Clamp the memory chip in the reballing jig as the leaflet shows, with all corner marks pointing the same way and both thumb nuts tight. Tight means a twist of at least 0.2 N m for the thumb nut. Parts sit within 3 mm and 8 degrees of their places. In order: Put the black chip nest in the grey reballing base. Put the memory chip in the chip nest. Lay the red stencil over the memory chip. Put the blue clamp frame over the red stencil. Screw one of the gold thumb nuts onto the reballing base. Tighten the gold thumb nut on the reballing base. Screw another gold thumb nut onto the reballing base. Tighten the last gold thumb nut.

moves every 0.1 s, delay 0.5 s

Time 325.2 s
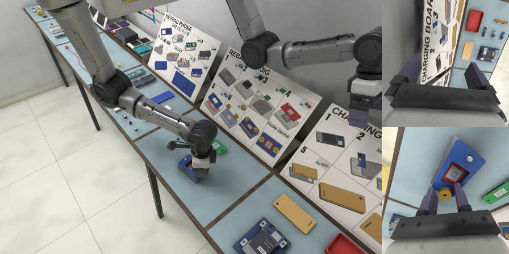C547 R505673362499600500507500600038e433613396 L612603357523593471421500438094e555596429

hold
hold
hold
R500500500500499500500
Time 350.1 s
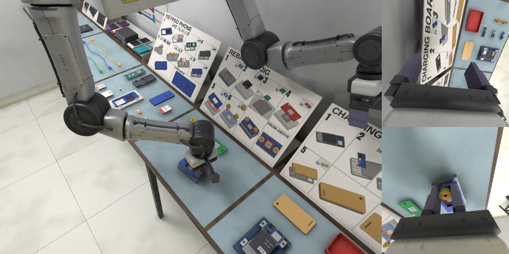C547 R505673362499600500406499467024e426611372 L612603357523593471421500438094e555596429

R500500500500542500500
R500500500500542500500
R500500500500542500500
R499500500499542500500
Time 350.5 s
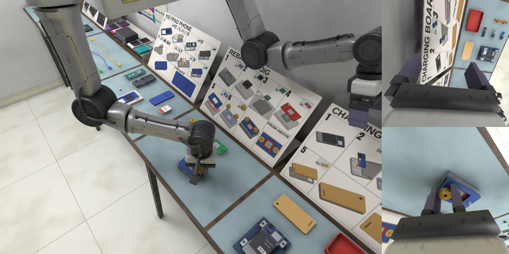C547 R505673362499600500402499519024e428613384 L612603357523593471421500438094e555596429

R499500500499542500500
R499500500500534500500
R500500500500518500500
hold
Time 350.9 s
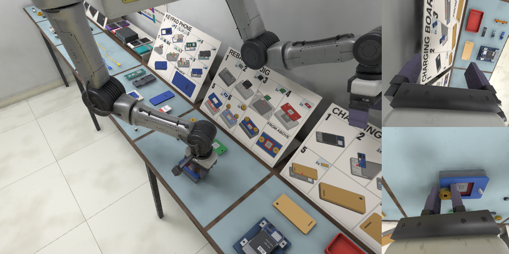C547 R505673362499600500430499571024e432613395 L612603358523593471421500438094e555596429

hold
R500500500500500500500
hold
R500500500500500500514
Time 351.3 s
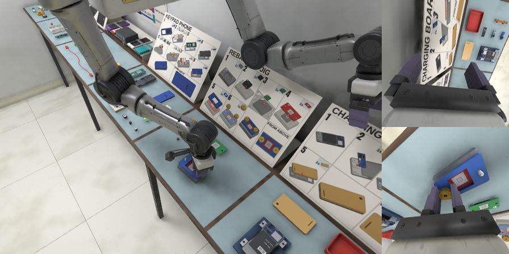C547 R505673362499600500475500597024e437612404 L612603357523593471421500438094e555596429

hold
hold
hold
hold
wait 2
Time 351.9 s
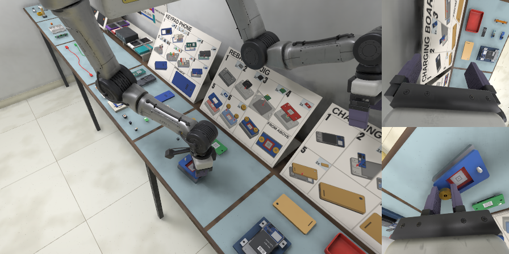C547 R505673362499600500476500597025e437611404 L612603357523593471421500438094e555596429

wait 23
Re495502492
Re487504478
R500500499e482505466
Re481503462
Re484501460
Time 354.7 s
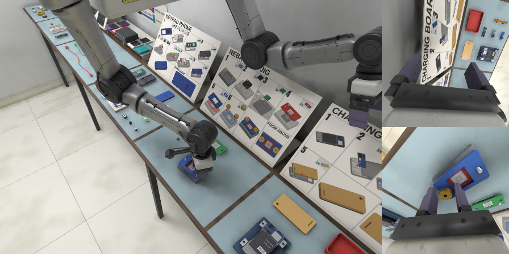C547 R505673362499600500476500597038e437611404 L612603357523593471421500438094e555596429

Re486498459
Re489496458
Re491494458
Re494492459
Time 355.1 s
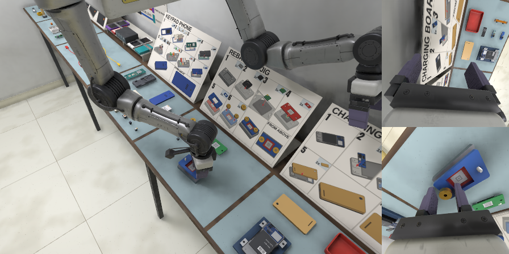C547 R505673362499600499476500597038e431613393 L612603357523593471421500438094e555596429

Re497490460
Re500488460
R500500500e501490470
hold
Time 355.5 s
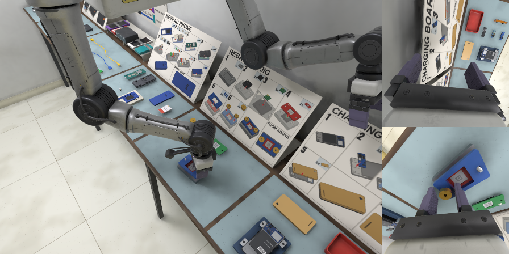C547 R505673362499600499476500597038e427612376 L612603357523593471421500438094e555596429

hold
hold
hold
R500500500500499500500
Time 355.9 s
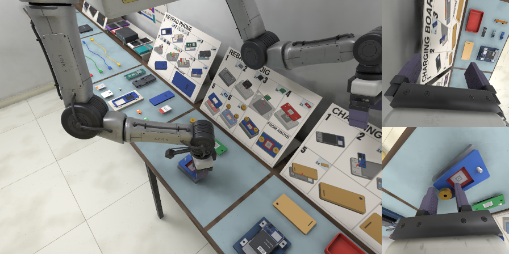C547 R505673361499600499476500597038e426608361 L612603357523593471421500438094e555596429

R500500500500490500500
R500500500500477500500
R501499499500469500500
R500500499500467500500
R500500500501468500500
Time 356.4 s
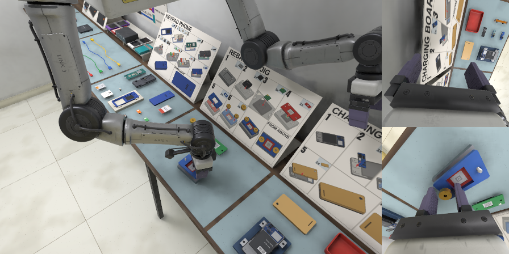C547 R505673362499600500476500597038e426607360 L612603357523593471421500438094e555596429

R500500500501468500500
R501500500500467500500
R500500500500467500500
R500500500501468500500
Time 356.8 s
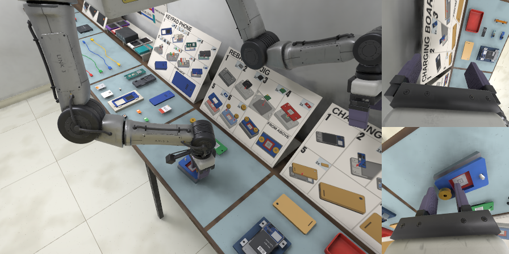C547 R505673362499600499441500581038e427605355 L612603357523593471421500438094e555596429

R500499499501468500500
R500500500500468500500
R500500500500467500500
R500500501500467501500
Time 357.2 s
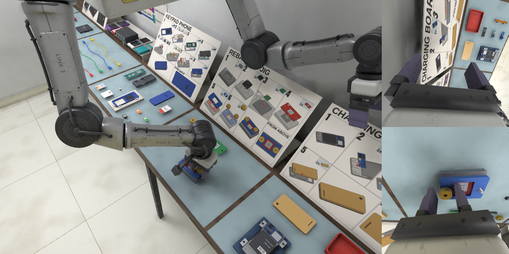C547 R505673362499600499414500551038e429603350 L612603357523593471421500438094e555596429

R500500499500468501500
R500500500500468500500
R500500500501468500500
R500500500501467500500
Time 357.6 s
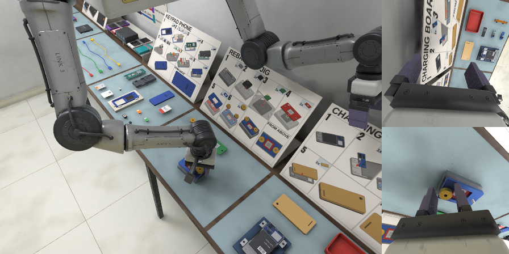C547 R505673362500600499400500507038e430600345 L612603357523593471421500438094e555596429

R500500500500467500500
R500500500500468500500
R500499501501468500500
R501500500501467500500
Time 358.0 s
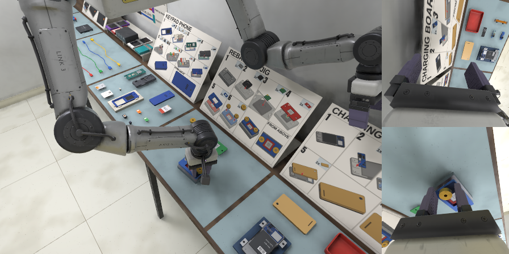C547 R505673362499600499408499462038e433597341 L612603357523593471421500438094e555596429

R501500500500467500500
R500500500500468500500
R500499501500468500500
R500500500500468501500
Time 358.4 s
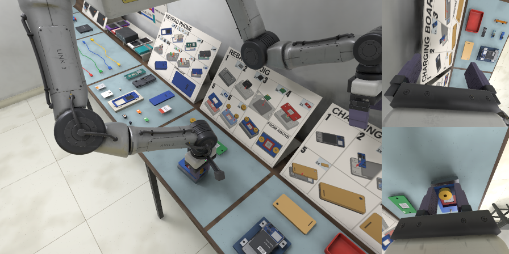C547 R505673362500600500439499421038e435593337 L612603357523593471421500438094e555596429

R501500500500467500500
R500500500501468500500
R499500500500478500500
hold
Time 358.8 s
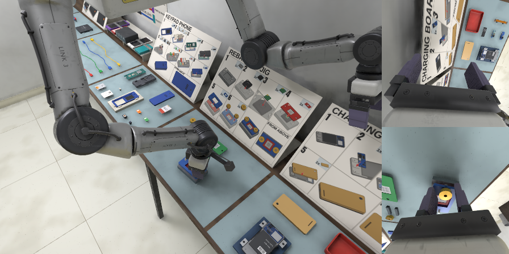C547 R505673362500600500481500402038e439590333 L612603357523593471421500438094e555596429

hold
hold
hold
hold
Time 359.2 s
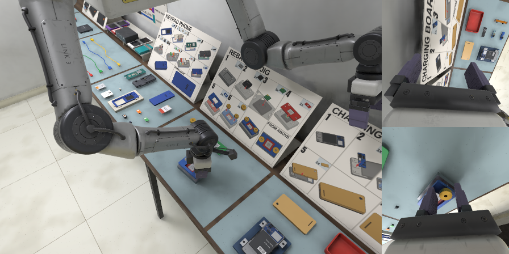C547 R505673362500600500523500403038e442587331 L612603357523593471421500438094e555596429

hold
R500500500500500500497
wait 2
R500500500500500500497
hold
R500500500500500500497
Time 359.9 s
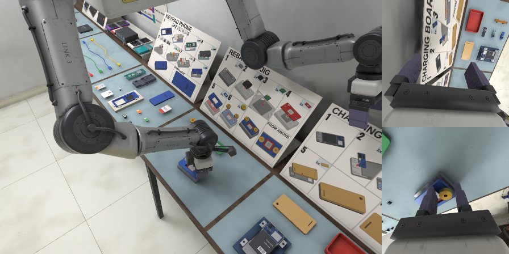C547 R505673362500600499524499403038e442587331 L612603357523593471421500438094e555596429

hold
R500500500500500500497
hold
R500500500500500500497
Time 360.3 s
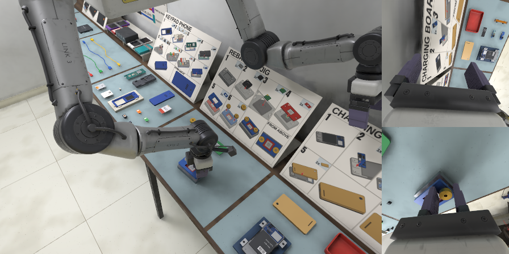C547 R505673362500600499524499403032e442587331 L612603357523593471421500438094e555596429

hold
R500500500500500500497
hold
hold
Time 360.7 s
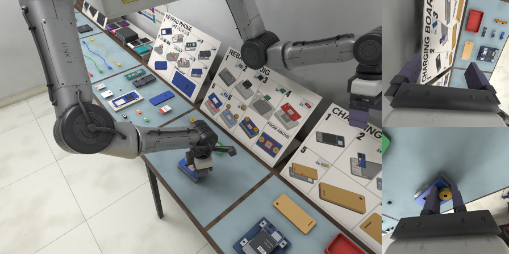C547 R505673362500600499524499403026e442587331 L612603357523593471421500438094e555596429

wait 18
R500500500500506500500
R500500500500521500500
R500500500500535500500
R500500500500541500500
R500500500500542500500
R500500500500542500500
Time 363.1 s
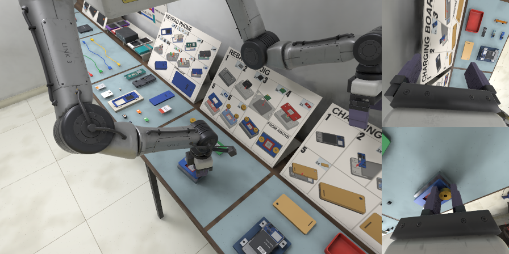C547 R505673362500600499523499403024e442587331 L612603357523593471421500438094e555596429

R500500500500542500500
R500500500500542500500
R500500500500542500500
R500500500499542500500
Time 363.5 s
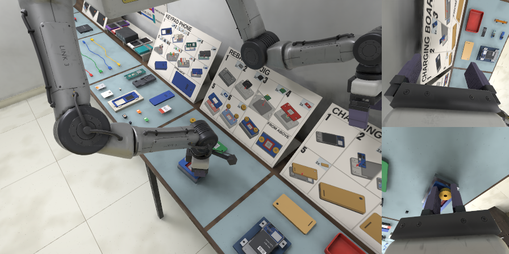C547 R505673362500600499476499403024e437592335 L612603357523593471421500438094e555596429

R500500500499542500500
R500500500500542499500
R500500500500542499500
R500500500500542500500
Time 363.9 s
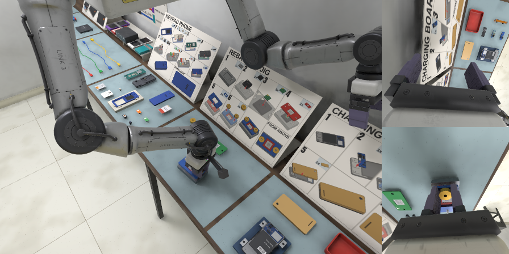C547 R505673362499600500425499434024e432597342 L612603357523593471421500438094e555596429

R500500500500542500500
R500500500499542500500
R500500500499542500500
R500500500500542500500
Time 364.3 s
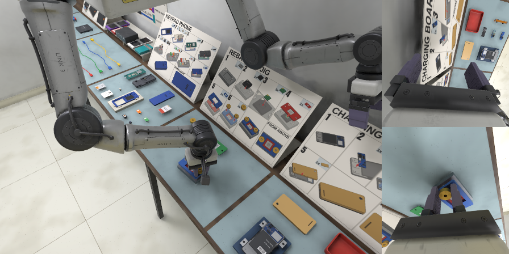C547 R505673362499600500400499495024e429602349 L612603357523593471421500438094e555596429

R500500500500542500500
R500500500500542500500
R500500500499542500500
R500500500499536500500
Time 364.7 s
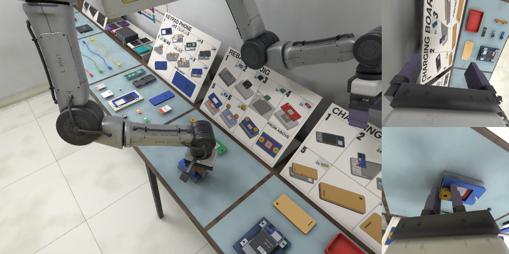C547 R505673362499600499415499552024e427607359 L612603357523593471421500438094e555596429

R500500500500520500500
hold
hold
R500500500500500500514
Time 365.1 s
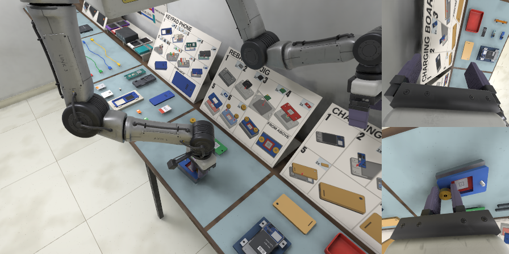C547 R505674362499600500452499588024e426610370 L612603358523593471421500438094e555596429

hold
hold
hold
hold
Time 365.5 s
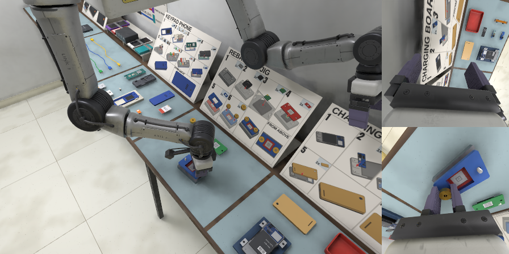C547 R505674362499600500476500597024e426611373 L612603357523593471421500438094e555596429

hold
hold
hold
hold
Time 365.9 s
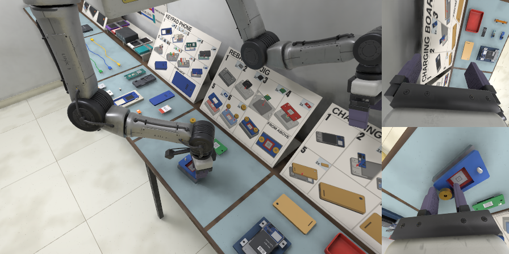C547 R505674362499600500476500597038e426611373 L612603357523593471421500438094e555596429

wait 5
R500500500500495500500
R500500500500483500500
R500500499500473500500
R500500500500468500500
R500500500500467500500
R500500501501467500500
R500500500501468500500
